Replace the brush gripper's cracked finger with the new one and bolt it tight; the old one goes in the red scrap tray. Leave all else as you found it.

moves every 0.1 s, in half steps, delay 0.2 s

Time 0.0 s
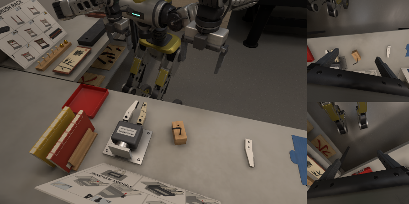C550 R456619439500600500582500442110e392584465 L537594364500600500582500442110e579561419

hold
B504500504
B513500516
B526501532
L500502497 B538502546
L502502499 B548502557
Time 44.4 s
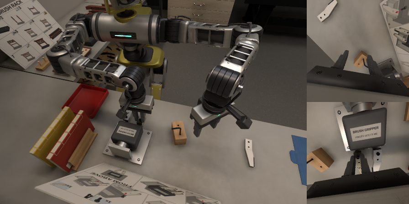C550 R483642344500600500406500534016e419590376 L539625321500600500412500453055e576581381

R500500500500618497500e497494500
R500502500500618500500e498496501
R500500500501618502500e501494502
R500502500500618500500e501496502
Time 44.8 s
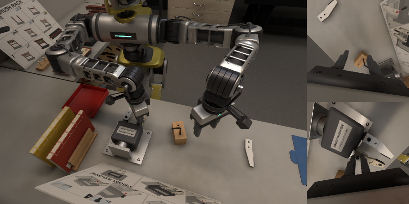C550 R483642344501600500458501591016e418590376 L539625321500600500412500453055e576581381

R499500498500618500500e501494502
R500500500502618499500e498494501
R500500500502618499500e500494500
R500500500500618500500e501494502
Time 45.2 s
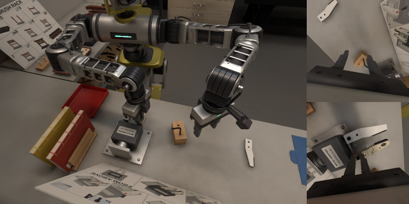C550 R483642343500600499555501584016e418588376 L539625321500600500412500453055e576582381

R500500500500618500500e501492502
R500498503500618500500e498492501
R498498501500618500500e498492501
R500500500500618500500e501492502
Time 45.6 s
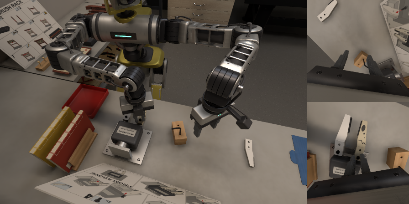C550 R483642343500600500598500521016e419587376 L539625321500600500412500453055e576581381

R502500499500618500500e502492503
R502500499499618498500e501492502
R500500500499618498500e500490503
R498500501502590499500e498492501
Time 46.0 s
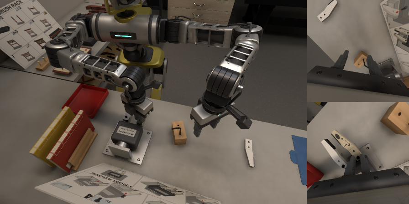C550 R483642344500600500577500436016e419585376 L539625321500600500412500453055e576581381

R500500500502544499500
hold
hold
hold
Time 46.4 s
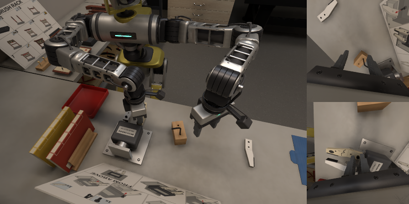C550 R483642344500600500524500403016e419583377 L539625321500600500412500453055e576581381

R500498500500498500491
hold
hold
hold
R500500500500474500500
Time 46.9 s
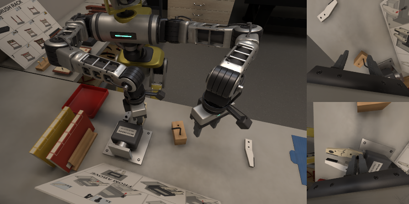C550 R483642344500600500524500403009e419584377 L539625321500600500412500453055e576581381

R500500500498426501497
R500500500498394501504
R500500500500384500500e499506498
R500500500500382500500e500504500
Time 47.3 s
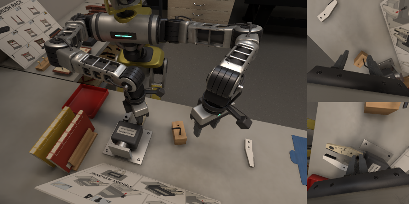C550 R483642343500600500548500412009e419584376 L539625321500600500412500453055e576581381

R500500500500382500500e500506500
R500500500501382502500e500508500
R500500500500382500500e500508497
R500500500500382500500e499508498
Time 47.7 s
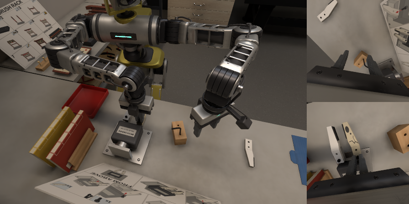C550 R483642343500600499598500482009e419586376 L539625321500600500412500453055e576582381

R498500501500382500500e499506498
R498500501498382501500
R497500500498382501500
R497500500501382502500
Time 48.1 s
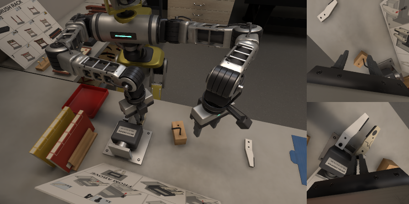C550 R483642343501600500582500557009e418588376 L539625321500600500412500453055e576581381

R497500500501382502500e500502500
R497500500498382501500e500498500
R497498500498382501500e498502501
R497498500498382501500e502504499
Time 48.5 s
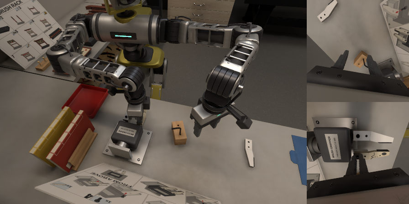C550 R483642343501600500495500600009e418589376 L539625321500600500412500453055e576581381

R497500500498384501500e499502498
R497500500500384500500e497502500
R497498500500382500500e502502499
R497498500498382501500e500504500
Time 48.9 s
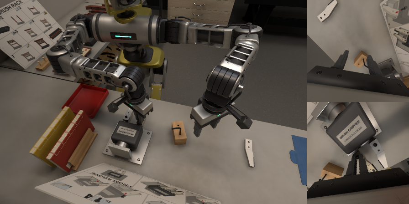C550 R483642344500600500419500559009e418590376 L539625321500600500412500453055e576581381

R499498498498382501500e500504500
R499498498500382500500e500502500
R499500498500382500500e500502500
R499500498498408501500e500502500
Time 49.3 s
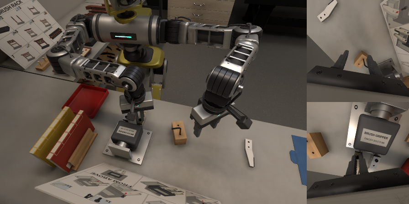C550 R483642344500600500404500473009e418591375 L539625321500600500412500453055e576581381

R499500498500456500500
R499500498500490500500
hold
hold
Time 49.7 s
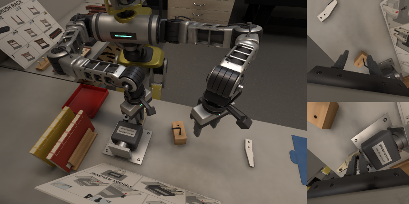C550 R483642344500600500438500422009e418592375 L539625321500600500412500453055e576581381

R499500498500500500515
R499500498498500501507
R500500500
hold
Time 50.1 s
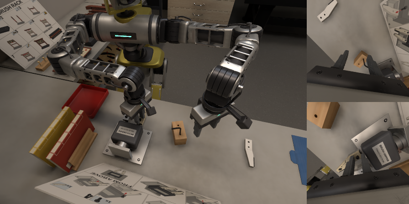C550 R483642344500600501440501420023e418592375 L539625321500600500412500453055e576581381

R500500500500526500500
R501500502500572500500
R503500500500602500500e501496502
R502500499500610500500e501494502
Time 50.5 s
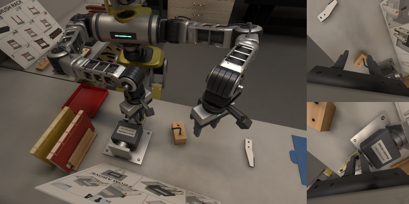C550 R483642344500600500433500425016e418592375 L539625321500600500412500453055e576581381

R500500500499612498500e497496500
R500500500500612500500e498496501
R498502501502612499500e502496499
R500502500500610500500e498496501
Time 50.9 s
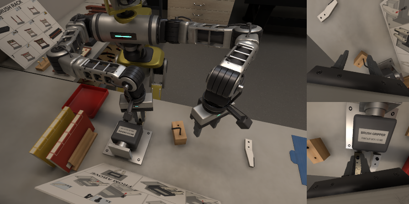C550 R483642344500600499400500507016e418591376 L539625321500600500412500453055e576581381

R500500500500610500500e500496500
R500500500500612500500e500496500
R500500500500612500500e500496500
R500500500500612500500e500496500
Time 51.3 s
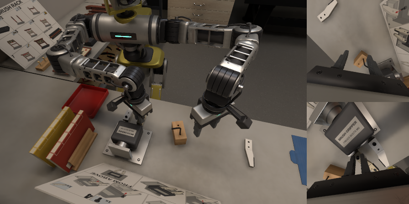C550 R483642343500600500431500572016e418590376 L539625321500600500412500453055e576581381

R500502500500612500500e498496501
R500502500500610500500e497496502
R500500500502610499500e498494501
R500498500502612499500e498494501
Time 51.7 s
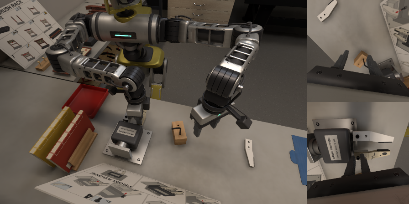C550 R483642343500600500520500598016e418589376 L539625321500600500412500453055e576581381

R500500500500612500500e501494502
R500502500500612500500e501494502
R501500502500612500500e501494502
R501498502500612500500e501494502
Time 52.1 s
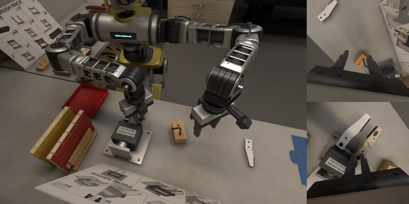C550 R483642343500600500586500550016e418588376 L539625321500600500412500453055e576581381

R500500500500610500500e501494502
R502500499500610500500e501492502
R502500499500612500500e501492502
R500500500500612500500e501492502
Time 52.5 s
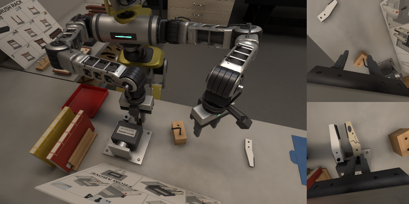C550 R483642343500600500595500469016e419586376 L539625321500600500412500453055e576582381

R500500500499612498500e498492501
R500500500499612498500e498490501
R498500501502586499500e498492501
R500500500502540499500
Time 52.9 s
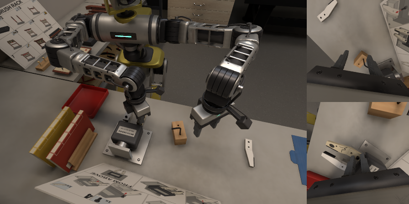C550 R483642343500600499539499408016e419585376 L539625321500600500412500453055e576581381

R500500500500510500500
R500500500
hold
R500500500500500500484
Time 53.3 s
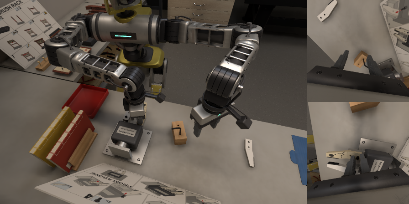C550 R483642344500600500511500401016e419584377 L539625321500600500412500453055e576581381

hold
hold
hold
R500500500500474500500
R500500500500428500500
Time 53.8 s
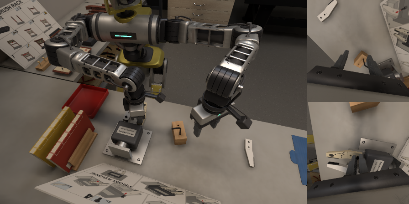C550 R483642344500600500511500401009e419583377 L539625321500600500412500453055e576581381

R500500500500398500500
R500500500500390500500e500506500
R500500500500390500500e500502500
R500500500500390500500e499506498
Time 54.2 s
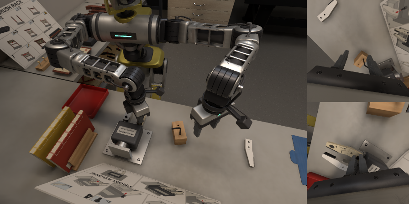C550 R483642343500600500554500416009e419585376 L539625321500600500412500453055e576581381

R500500500500388500500e499508498
R500500500500388500500e499508498
R500500500500388500500e499508498
R500500500500388500500e500506500
